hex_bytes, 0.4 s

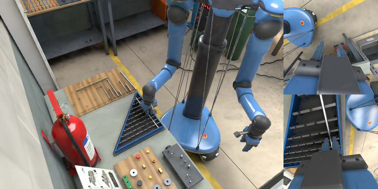R 27 1112 794, 0 100 1, 86 0 51, 13. L 554 1077 546, 0 100 0, -10 0 -100, 46. Base. Camera 1154, -1 76 65, 100 2 0

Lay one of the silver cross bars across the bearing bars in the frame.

8107F879A8028027E4DBB80080080080080080081B800800800
